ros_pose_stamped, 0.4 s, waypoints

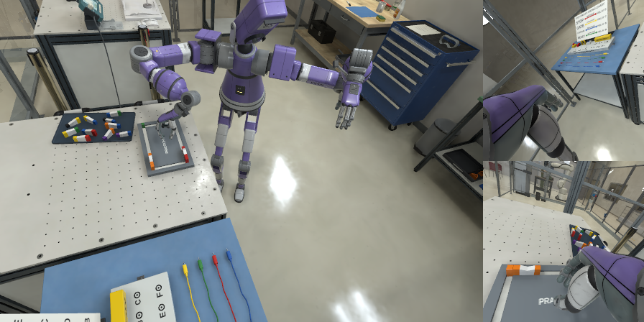R 438 -276 102, 27 1 -96, 5 -100 1, 22, tips 14 28 125, 24 65 126, 7 66 126, -10 40 66. L 377 442 351, 0 0 -100, -100 0 0, 96, tips 15 12 123, 21 -106 124, 4 -106 125, -13 -107 122. Base. Camera 1262 129 978, -66 -3 -75, -17 98 11
right_pose: {position: {x: 0.4384, y: -0.2764, z: 0.1020}, orientation: {x: 0.990, y: 0.027, z: 0.136, w: 0.000}}
right_gripper: {position: 0.0220}
right_thumb: {thumb_x: 0.0145, thumb_y: 0.0285, thumb_z: 0.1248}
right_index: {index_x: 0.0240, index_y: 0.0653, index_z: 0.1261}
right_middle: {middle_x: 0.0067, middle_y: 0.0656, middle_z: 0.1256}
right_ring: {ring_x: -0.0098, ring_y: 0.0403, ring_z: 0.0656}
left_pose: {position: {x: 0.3770, y: 0.4422, z: 0.3511}, orientation: {x: -0.707, y: 0.707, z: 0.000, w: 0.000}}
left_gripper: {position: 0.0960}
left_thumb: {thumb_x: 0.0150, thumb_y: 0.0120, thumb_z: 0.1231}
left_index: {index_x: 0.0211, index_y: -0.1057, index_z: 0.1242}
left_middle: {middle_x: 0.0040, middle_y: -0.1062, middle_z: 0.1253}
left_ring: {ring_x: -0.0126, ring_y: -0.1069, ring_z: 0.1215}
base: {forward: 0.0000, left: 0.0000, turn_left: 0.000}

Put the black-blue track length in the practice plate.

right_pose: {position: {x: 0.4035, y: -0.3902, z: 0.1018}, orientation: {x: 0.963, y: -0.255, z: 0.086, w: 0.025}}
right_thumb: {thumb_x: 0.0147, thumb_y: 0.0290, thumb_z: 0.1248}
right_index: {index_x: 0.0239, index_y: 0.0654, index_z: 0.1261}
right_middle: {middle_x: 0.0067, middle_y: 0.0657, middle_z: 0.1256}
right_ring: {ring_x: -0.0098, ring_y: 0.0403, ring_z: 0.0657}
left_pose: {position: {x: 0.3772, y: 0.4423, z: 0.3511}, orientation: {x: -0.707, y: 0.707, z: 0.000, w: 0.000}}
base: {forward: 0.0001, left: 0.0000, turn_left: 0.000}
